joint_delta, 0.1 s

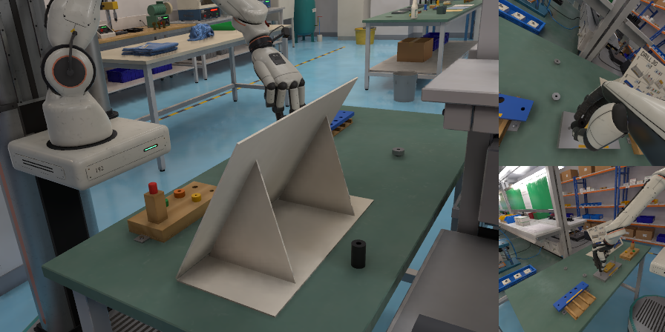R joints -60 19 114 -58 58 93, 410 399 96, -9 4 -100, 94 -34 -10, 14, tips 21 47 176, 33 83 177, 8 82 177, -14 61 79, -31 59 72. Torso joints 505. Base. Camera 1080 -646 465, -57 73 -37, 81 59 -7

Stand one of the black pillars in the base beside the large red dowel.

R500514504493484522486t501510497i499495498m500494498r500500500l501500500 B500500500
